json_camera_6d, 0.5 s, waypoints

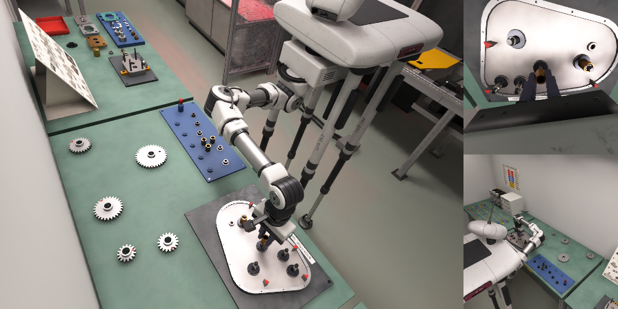R 98 243 852, -13 68 72, -66 -60 45, 19. Base. Camera 832, 13 -68 -72
{"arm": {"position": [0.098, 0.243, 0.852], "rotation": [-0.735, 0.419, -0.533, -0.665, -0.600, 0.446], "gripper": 0.019}, "base": [0.000, 0.000, 0.000]}

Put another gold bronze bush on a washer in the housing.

{"arm": {"position": [0.094, 0.259, 0.869], "rotation": [-0.736, 0.417, -0.533, -0.663, -0.602, 0.444], "gripper": 0.000}, "base": [0.000, 0.000, 0.000]}
